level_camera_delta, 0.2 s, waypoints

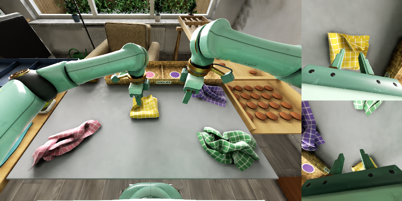R 148 314 272, 0 100 0, -36 0 -93, 46. L -52 378 309, 0 100 0, 13 0 99, 40. Base. Head 0 52. Camera 1206, 0 78 62, 100 0 0

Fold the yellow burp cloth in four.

R500500500500499500500 L501502502500467500496 B500501500 E500500
